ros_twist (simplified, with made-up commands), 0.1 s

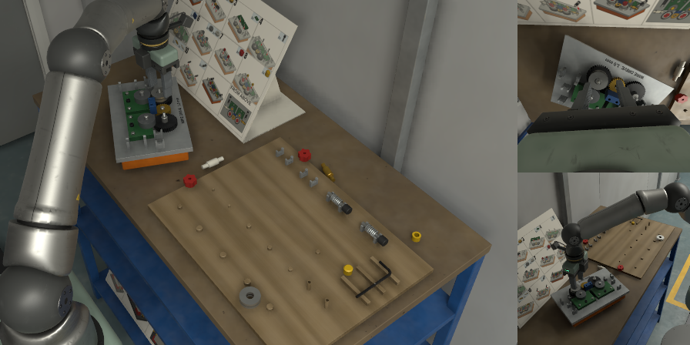R 522 433 102, 0 0 -100, 10 -99 0, 46. Base. Camera -39 -680 1040, 43 56 -71, 80 -61 0

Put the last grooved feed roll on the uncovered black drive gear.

twist: {linear: {x: -0.049, y: -0.180, z: 0.034}, angular: {x: 0.00, y: 0.00, z: -0.04}}
gripper: {position: 0.054}
cmd_vel: {linear: {x: 0.000, y: 0.000}, angular: {z: 0.00}}
